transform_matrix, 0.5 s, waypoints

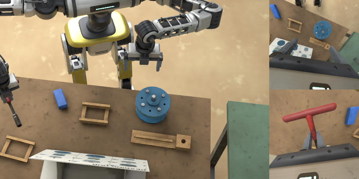R 276 -445 963, 0 0 -100, -20 98 0, 17. L 381 74 1143, 0 -1 -100, 26 97 -1, 110. Base. Camera 1249 -288 2466, -50 20 -84, 28 96 6
right matrix: -0.979 -0.204 -0.005 0.276 -0.204 0.979 -0.004 -0.445 0.006 -0.003 -1.000 0.963; gripper: 0.017
left matrix: -0.966 0.259 0.002 0.381 0.259 0.966 -0.007 0.074 -0.004 -0.006 -1.000 1.143; gripper: 0.110
base: 0.000 0.000 0.000

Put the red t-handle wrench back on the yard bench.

right matrix: -0.850 -0.527 0.001 0.226 -0.527 0.850 -0.002 -0.488 0.000 -0.003 -1.000 0.937; gripper: 0.000
left matrix: -0.966 0.259 0.003 0.381 0.259 0.966 -0.006 0.074 -0.004 -0.005 -1.000 1.143
